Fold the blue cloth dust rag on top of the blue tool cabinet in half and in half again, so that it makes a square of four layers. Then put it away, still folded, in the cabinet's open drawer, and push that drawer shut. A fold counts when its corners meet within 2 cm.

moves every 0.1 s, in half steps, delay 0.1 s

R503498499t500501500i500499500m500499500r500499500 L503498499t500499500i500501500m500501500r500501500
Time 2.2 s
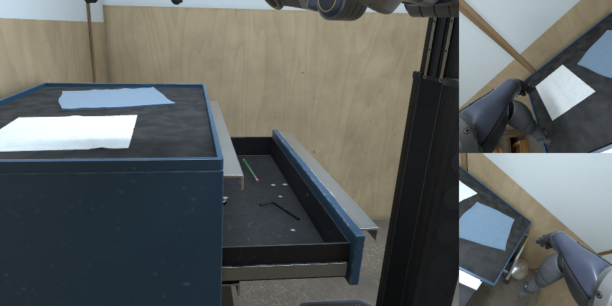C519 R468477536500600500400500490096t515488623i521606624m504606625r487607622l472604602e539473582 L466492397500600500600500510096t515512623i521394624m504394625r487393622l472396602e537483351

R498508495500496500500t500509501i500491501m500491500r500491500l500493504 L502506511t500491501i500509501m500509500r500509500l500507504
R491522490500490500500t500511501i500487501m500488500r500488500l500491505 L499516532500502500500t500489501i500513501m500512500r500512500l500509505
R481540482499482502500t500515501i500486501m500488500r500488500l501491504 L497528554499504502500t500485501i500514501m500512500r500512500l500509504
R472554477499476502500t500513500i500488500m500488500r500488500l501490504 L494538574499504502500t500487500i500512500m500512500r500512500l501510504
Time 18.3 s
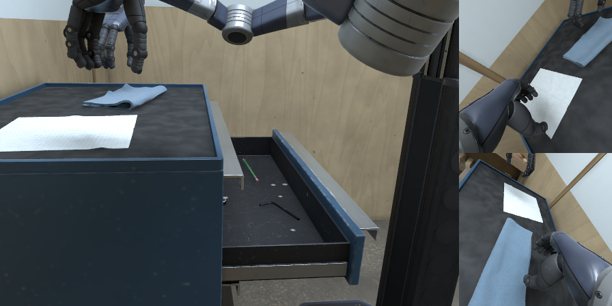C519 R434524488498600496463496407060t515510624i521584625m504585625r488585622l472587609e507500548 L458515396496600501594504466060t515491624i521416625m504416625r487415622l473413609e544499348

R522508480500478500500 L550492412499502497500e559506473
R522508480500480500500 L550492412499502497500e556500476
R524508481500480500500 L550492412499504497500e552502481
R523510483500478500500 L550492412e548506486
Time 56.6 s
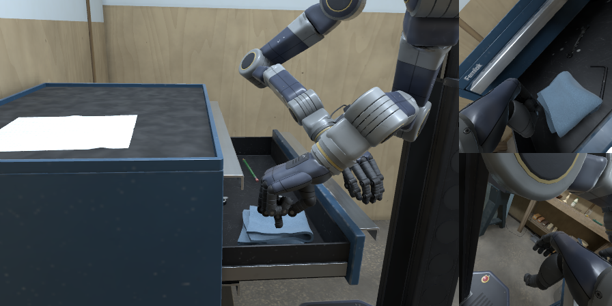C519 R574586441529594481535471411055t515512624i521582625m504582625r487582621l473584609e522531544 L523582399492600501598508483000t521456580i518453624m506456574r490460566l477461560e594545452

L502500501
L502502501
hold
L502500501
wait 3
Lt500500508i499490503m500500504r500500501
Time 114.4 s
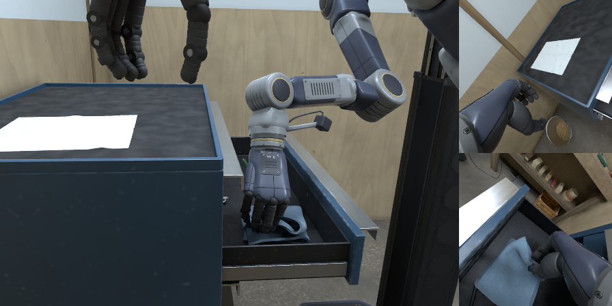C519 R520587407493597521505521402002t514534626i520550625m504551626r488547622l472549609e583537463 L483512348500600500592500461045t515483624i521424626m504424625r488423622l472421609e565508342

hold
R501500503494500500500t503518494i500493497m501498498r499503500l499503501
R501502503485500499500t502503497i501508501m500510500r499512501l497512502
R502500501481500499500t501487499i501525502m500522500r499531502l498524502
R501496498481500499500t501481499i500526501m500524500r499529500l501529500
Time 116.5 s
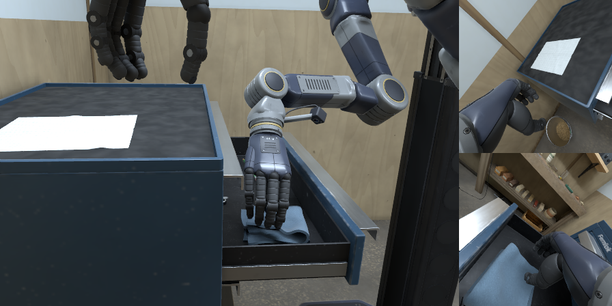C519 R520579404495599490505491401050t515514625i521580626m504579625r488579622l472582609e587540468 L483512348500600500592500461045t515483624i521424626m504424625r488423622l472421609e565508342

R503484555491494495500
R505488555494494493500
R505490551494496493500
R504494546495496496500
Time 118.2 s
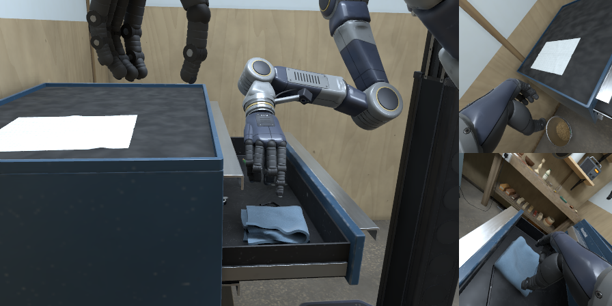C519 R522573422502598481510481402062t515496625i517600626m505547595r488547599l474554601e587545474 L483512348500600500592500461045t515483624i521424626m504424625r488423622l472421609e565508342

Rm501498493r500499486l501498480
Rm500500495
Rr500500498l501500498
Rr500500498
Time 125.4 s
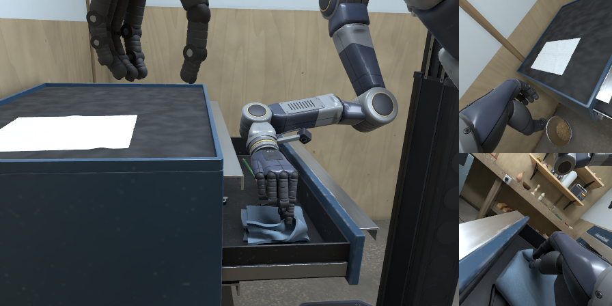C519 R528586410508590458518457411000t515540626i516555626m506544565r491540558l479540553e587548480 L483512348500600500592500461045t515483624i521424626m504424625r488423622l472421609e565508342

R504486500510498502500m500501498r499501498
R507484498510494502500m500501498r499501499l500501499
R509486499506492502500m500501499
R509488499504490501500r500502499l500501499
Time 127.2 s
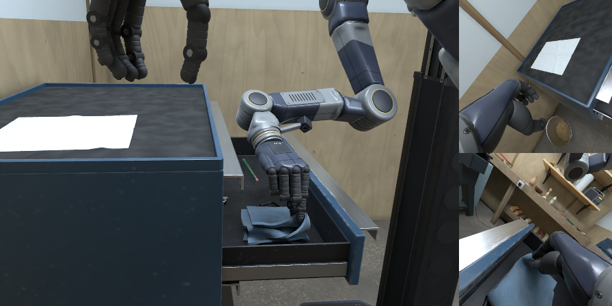C519 R532581407512593466530464412000t515540626i516555626m506545563r490543556l478542551e584546475 L483512348500600500592500461045t515483624i521424626m504424625r488423622l472421609e565508342

R503498497500498500500
hold
R502500501
hold
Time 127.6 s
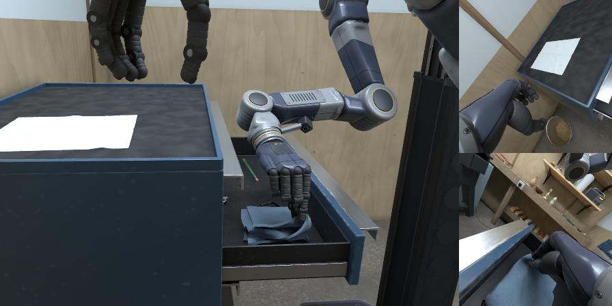C519 R532581406512593466531464412000t515540626i516555626m506545563r490543556l478542551e584545474 L483512348500600500592500461045t515483624i521424626m504424625r488423622l472421609e565508342

hold
R501502503
R501504503502502501500
R499508504504502501500
R499510504504502501500
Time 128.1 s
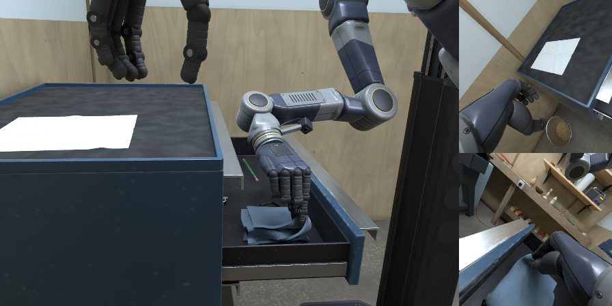C519 R532582406512593466531464412000t515540626i516555626m506545563r490543556l478542551e584546475 L483512348500600500592500461045t515483624i521424626m504424625r488423622l472421609e565508342

R499512504503502503500
R499510502
R499506502502502501500
R499502502
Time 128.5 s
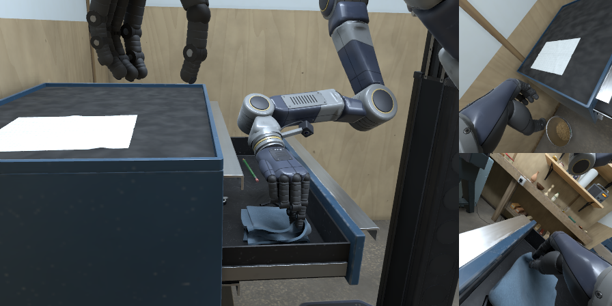C519 R531585406510594468530467411000t515540626i516555626m506545563r490543556l478542551e584546475 L483512348500600500592500461045t515483624i521424626m504424625r488423622l472421609e565508342

hold
R502500501
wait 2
Ri503482494
R502498501502500501500t501508497i502491497m500500502r500499502l500499501
R503496497t501490500i500508500m500499505r500499504l501499503
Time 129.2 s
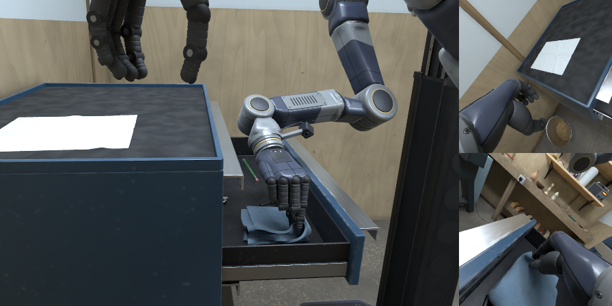C519 R531585406510595469529467410000t515540626i516555627m506545563r490543556l478542551e584546475 L483512348500600500592500461045t515483624i521424626m504424625r488423622l472421609e565508342

R504496495t500479499i499520499m500497509r500499506l501498507
R504498495t500477498i498523498m500499508r500499505l501499505
R503498497i499517499l500499503
R503496497t500493499i500506500m500501503r500500502l500500502
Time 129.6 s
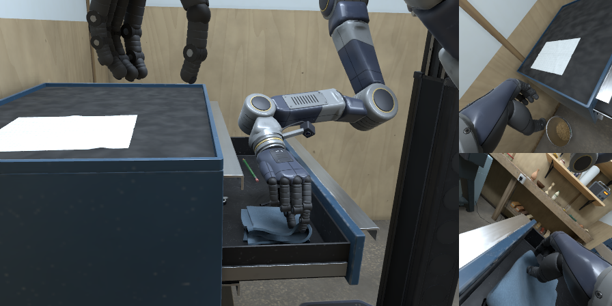C519 R532585405510595470530468410018t515524625i515570626m506542571r490541562l479539556e584545474 L483512348500600500592500461045t515483624i521424626m504424625r488423622l472421609e565508342

R503496497r500500502
R506496496i500499500r500500502l500500502
R504498495r500500502
R504498495l500500501
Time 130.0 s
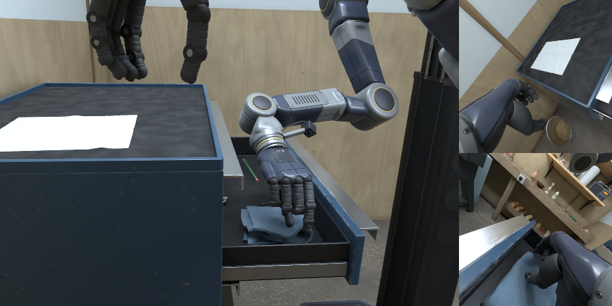C519 R532584403510595470529468410028t515517624i515577626m506543574r490541564l478539558e584545474 L483512348500600500592500461045t515483624i521424626m504424625r488423622l472421609e565508342

R503496497r500499501
R503496497r500499501
R503494497
R503484499
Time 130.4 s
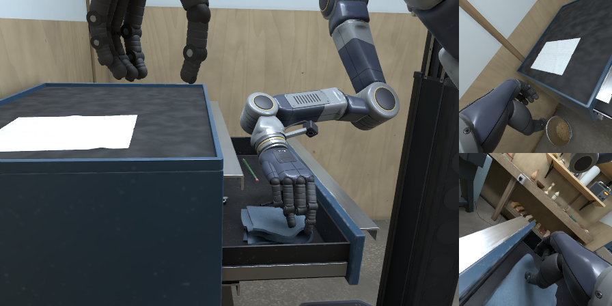C519 R533584402510595470530468410028t515517624i515576625m506543574r490540566l478539559e584545473 L483512348500600500592500461045t515483624i521424626m504424625r488423622l472421609e565508342

R499472502502500501500
R496464511506502502500
R489462524506504502500
R486470538506508502500
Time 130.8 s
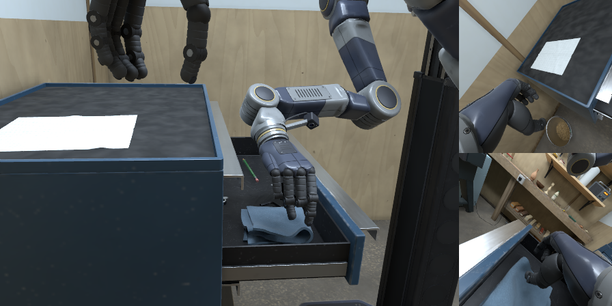C519 R532579403509595472529470409028t515517624i515576625m506543574r490540566l478539559e585544472 L483512348500600500592500461045t515483624i521424626m504424625r488423622l472421609e565508342

R480482548506510502500
R482490549504510501500
R485492541504510501500
R490492533504508501500
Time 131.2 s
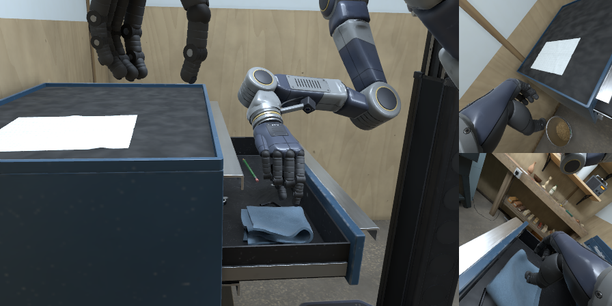C519 R528574412506597474523474406028t515517624i515576625m506543574r490540566l478539559e585545474 L483512348500600500592500461045t515483624i521424626m504424625r488423622l472421609e565508342

R494494523
R495498513
R498500506500502500500
hold
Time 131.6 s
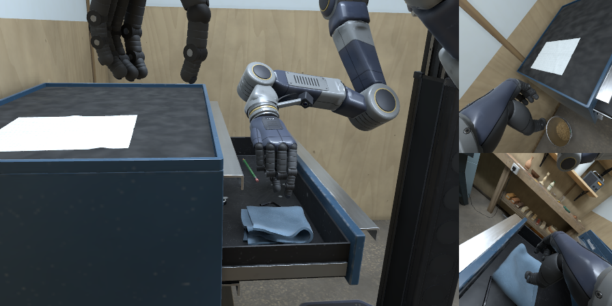C519 R526573417504597476520475405028t515517624i515576625m506543574r490540566l478539559e585546475 L483512348500600500592500461045t515483624i521424626m504424625r488423622l472421609e565508342

hold
R501502492508500501500
R500504483516498504500
R498508471522498504500
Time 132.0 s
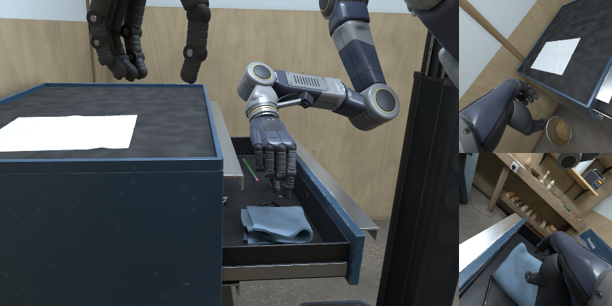C519 R525574415504598480520480404028t515517624i515576625m506543574r490540566l478539559e585545473 L483512348500600500592500461045t515483624i521424626m504424625r488423622l472421609e565508342

R496510464528498506500
R497510463530498507500
R496512464530498507500
R497516467530500507500
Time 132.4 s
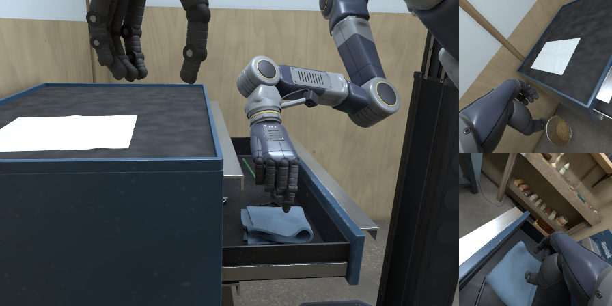C519 R524576409501600498521498402028t515517624i515576625m506543574r490540566l478539559e582541468 L483512348500600500592500461045t515483624i521424626m504424625r488423622l472421609e565508342

R498520470529500509500
R500526477527500508500
R502532484523500506500e489476477
R503532491516498504500e494482483
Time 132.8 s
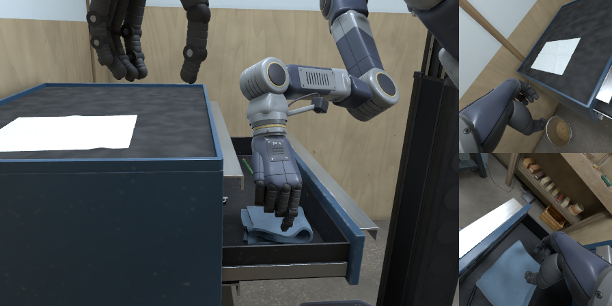C519 R523581403496598520521521404028t515517624i515576625m506543574r490540566l478539559e578536461 L483512348500600500592500461045t515483624i521424626m504424625r488423622l472421609e565508342

R504528495509500503500
R503524499
R502516501
R501512503
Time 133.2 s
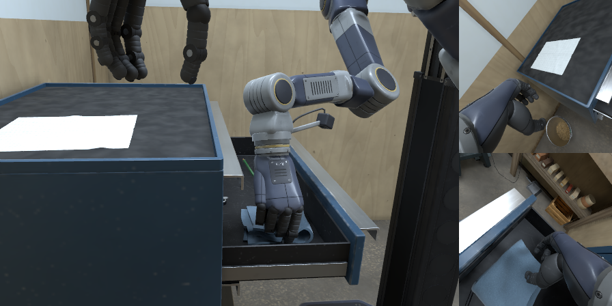C519 R524587402494596529521530407028t515517624i515576625m506543574r490540566l478539559e577533459 L483512348500600500592500461045t515483624i521424626m504424625r488423622l472421609e565508342

R501508503
hold
hold
hold
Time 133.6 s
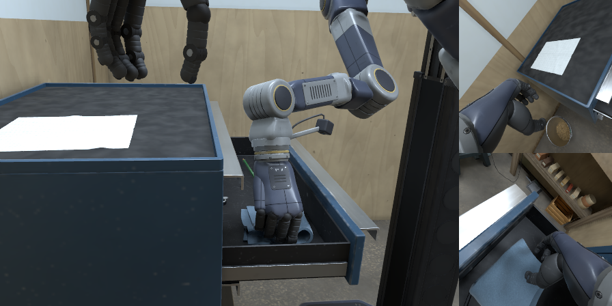C519 R523589402494596529521529407028t515517624i515576625m506543574r490540566l478539559e577534460 L483512348500600500592500461045t515483624i521424626m504424625r488423622l472421609e565508342

R502498505506498502500t500505500i500495500
R501500509512498502500
R500496511504500501500
R500494511490500498500t500504500i500496500
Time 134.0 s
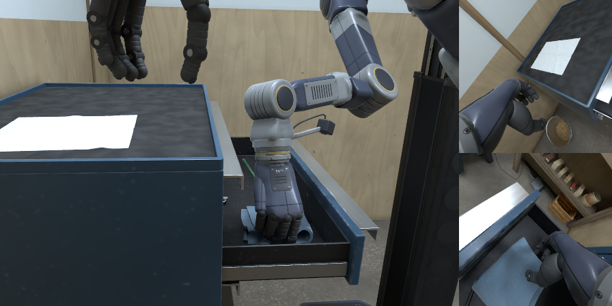C519 R523589403493594533521534408022t515521624i515572625m506543574r490540566l478539559e576533459 L483512348500600500592500461045t515483624i521424626m504424625r488423622l472421609e565508342

R500492511482500496500i500496500
R500492513476500495500t500503500i500496500
R500492513470500493500t500504500i500495500
R499492515467500492500t500504500
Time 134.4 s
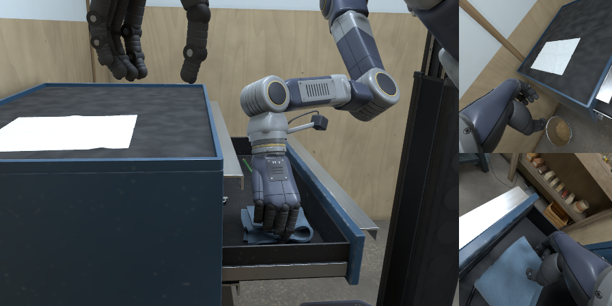C519 R523588405495598519522519404017t515524624i515568625m506543574r490540566l478539559e579536462 L483512348500600500592500461045t515483624i521424626m504424625r488423622l472421609e565508342

R499492515465500491500t500504500i500495500
R498494516465500491500t500504500i500495500
R498496516465500491500t500504500i500495500
R496498516464500493500t500504500i500495500
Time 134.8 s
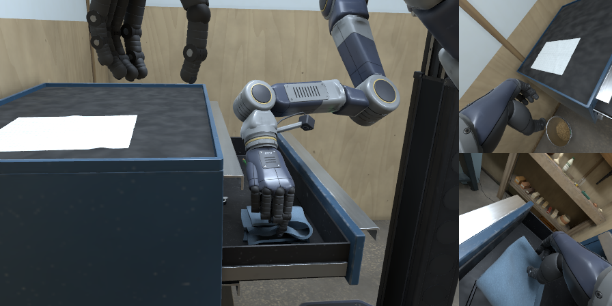C519 R523587406502600492522492403009t515529624i515563626m506543574r490540566l478539559e581540466 L483512348500600500592500461045t515483624i521424626m504424625r488423622l472421609e565508342

R497498514464500493500t500504500i501495500e498520523
R500500513467500492500t500504500i501495500
R500500511475502493500t500505500i501494500
R500500506482500496500t500505500i501494500
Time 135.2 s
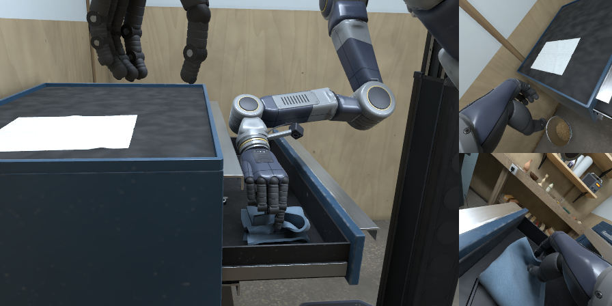C519 R522586408507594468521467408003t515532625i516558626m506543574r490540566l478539559e581544471 L483512348500600500592500461045t515483624i521424626m504424625r488423622l472421609e565508342

R501498503490500498500t500506499i501493499
Rt500507499i501492498
Ri501492498
Rt500505499i501494498
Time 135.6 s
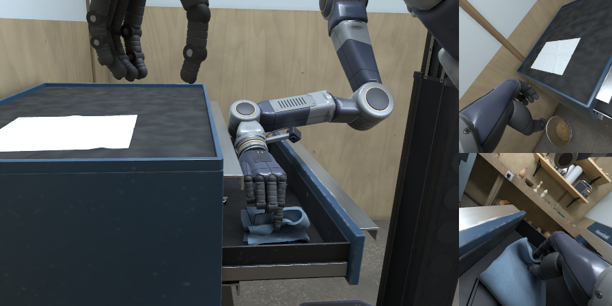C519 R522586408508592462520461410000t516534625i516555626m506543574r490540566l478539559e581545472 L483512348500600500592500461045t515483624i521424626m504424625r488423622l472421609e565508342

Rt500509497i502489496m500500499r500500498l501500499
Rt500515495i502485494m500500497r500500497l501500497
Rt500517495i502486495
Rt500518495i502486495m500500497r500500497
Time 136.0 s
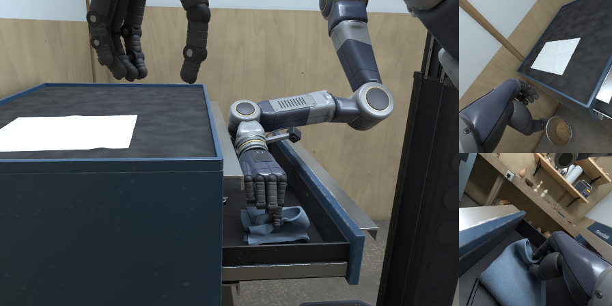C519 R522586408508592462520461410000t516533625i517551625m506543572r490540564l479539557e581545472 L483512348500600500592500461045t515483624i521424626m504424625r488423622l472421609e565508342

Rm500500497r500500497l501500498
Rm500500497l501501498
R501494503m500500497r500500497l500501498
R501488503502500501500m500500497r500500497l500500498
R501480503506500502500m500500497l500500498
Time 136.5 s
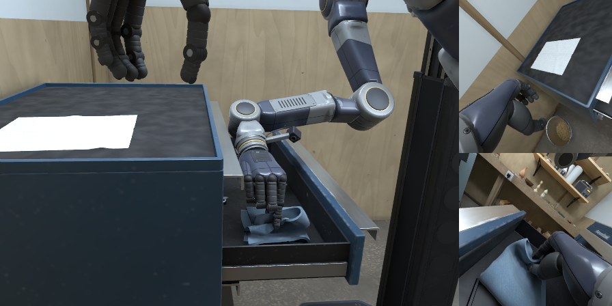C519 R522586408508592462520461410000t516534625i516552626m506544568r490540560l479540554e581544472 L483512348500600500592500461045t515483624i521424626m504424625r488423622l472421609e565508342

R500474504506500500500m500500497r500501498l500500498
R499470508508502503500m500500497l500501498
R500470513506504507500m500501498r499501498
R500472513507508509500r499501499l500501499
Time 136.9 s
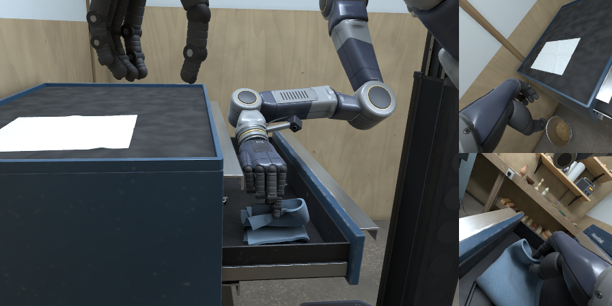C519 R522581409507594466520466408000t516534625i516552626m507544564r491541558l479540552e582544471 L483512348500600500592500461045t515483624i521424626m504424625r488423622l472421609e565508342

R499474515507510509500m500501499l500501499
R499476515507508509500r500502499
R497478514505508508500
R498482512504506506500
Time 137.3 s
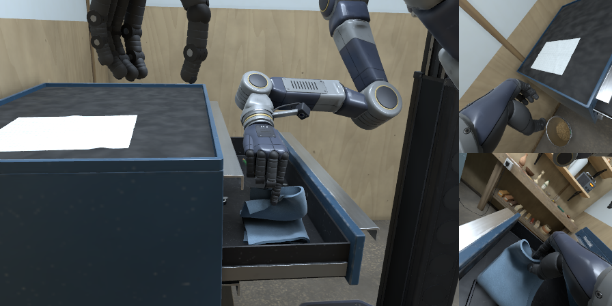C519 R521575412498596471516472405000t516533626i517552626m506545563r490542557l478542551e586544472 L483512348500600500592500461045t515483624i521424626m504424625r488423622l472421609e565508342

R498488510505504504500
R502492507503502503500
hold
R501498503
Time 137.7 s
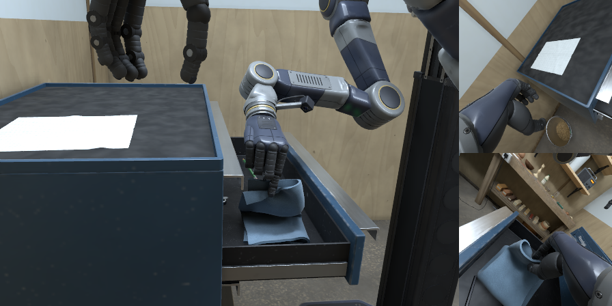C519 R520572414494596474514475404000t516533626i517552626m506545563r490543556l478542551e587544473 L483512348500600500592500461045t515483624i521424626m504424625r488423622l472421609e565508342

hold
hold
hold
R503504499492502499500
R501508496486502497500
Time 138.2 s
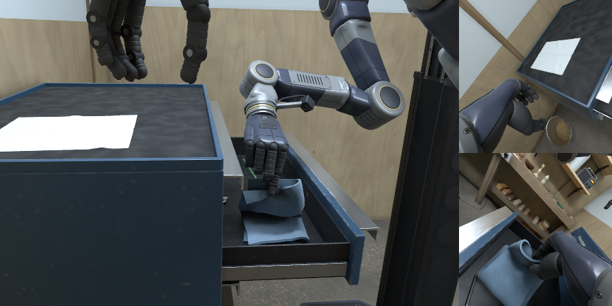C519 R520572414494596474514476404000t516533626i517552626m506545563r490543556l478542551e587544473 L483512348500600500592500461045t515483624i521424626m504424625r488423622l472421609e565508342

R500512496480502497500
R500516496474502495500
R500520494474502495500
R500520496478500496500
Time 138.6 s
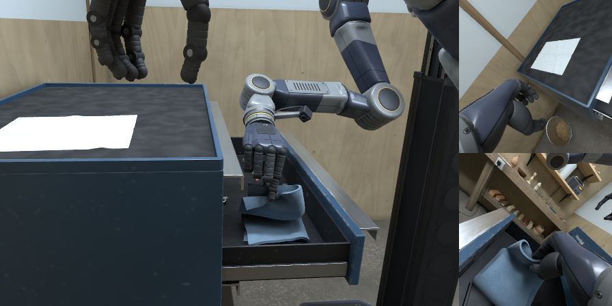C519 R520575412496592461511462408000t516534625i516552626m506545563r490543556l478542551e588545475 L483512348500600500592500461045t515483624i521424626m504424625r488423622l472421609e565508342

R501518496482500496500
R501518498487500495500
R501514498490500498500
R502510501494500500500
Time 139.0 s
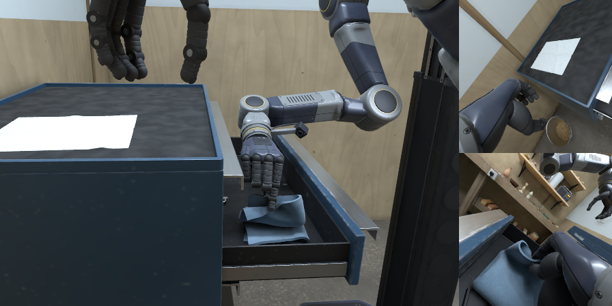C519 R520579410500586449510449414000t516534625i516552626m506545563r490543556l478542551e587546477 L483512348500600500592500461045t515483624i521424626m504424625r488423622l472421609e565508342

hold
R502500501498500499500
hold
hold
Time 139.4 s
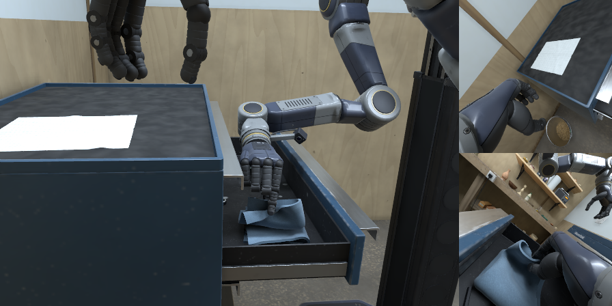C519 R520581410500584446510447416000t516534625i516552626m506545563r490543556l478542551e587547477 L483512348500600500592500461045t515483624i521424626m504424625r488423622l472421609e565508342

hold
R503502503500498500500
R502506505
R502512507
R502514507501498498500
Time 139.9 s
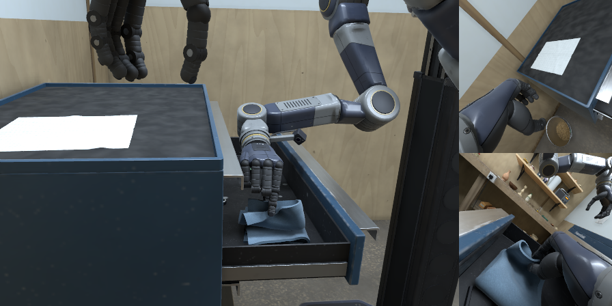C519 R520581410500584446510447416000t516534625i516552626m506545563r490543556l478542551e587547477 L483512348500600500592500461045t515483624i521424626m504424625r488423622l472421609e565508342

R502514507
R500512506
R502510505
R502506505
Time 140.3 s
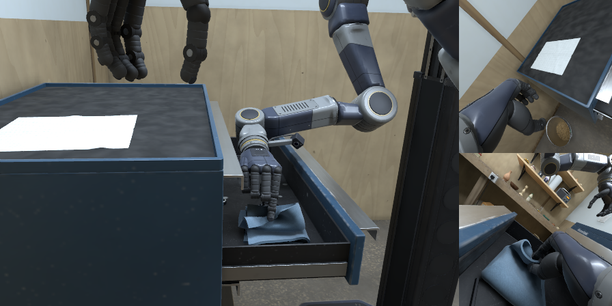C519 R520584411502585447510447416000t516534625i516552626m506545563r490543556l478542551e586547478 L483512348500600500592500461045t515483624i521424626m504424625r488423622l472421609e565508342

hold
R501500503
hold
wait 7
R502500501501498498500t501513496i502490496m500500501r500500501l500500501
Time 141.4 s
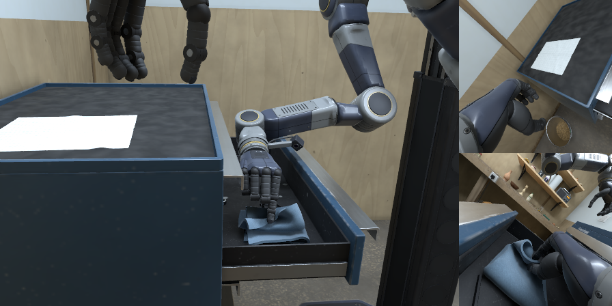C519 R520585411502585447510447416000t516534625i516552626m506545563r490543556l478542551e586548478 L483512348500600500592500461045t515483624i521424626m504424625r488423622l472421609e565508342

R503500499t500500498i500505500m500499505r500499504l501498502
R503498499t500487499i499520500m500499506r500497506l501498505
R503496499t499484499i498526501m500498508r500499505l501498507
R503496497t499484499i498528498m500500507l500499506
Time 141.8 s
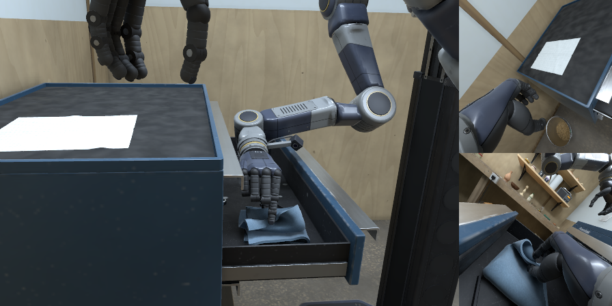C519 R520585411503585447511447416009t516528624i516561627m507544568r490541561l479540554e585547478 L483512348500600500592500461045t515483624i521424626m504424625r488423622l472421609e565508342

R503496497t499489499i499512498r500500502
R503496497t500492500i500502499m500501503r500500502l500500502
R501496496i500497500r500500502
R501496496r500500502
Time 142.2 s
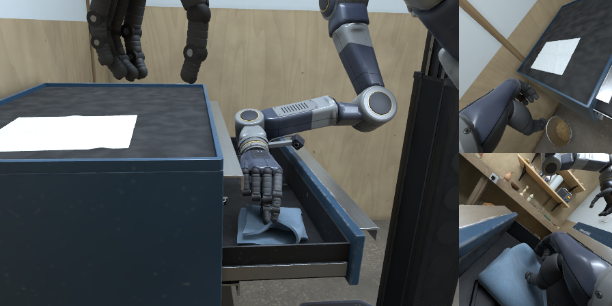C519 R520585409503585447511447416031t515515624i515579625m507544574r490541564l479539559e585547477 L483512348500600500592500461045t515483624i521424626m504424625r488423622l472421609e565508342

R501496496i500499500
R501496496
R501496496r500500501
R503494497t500501500
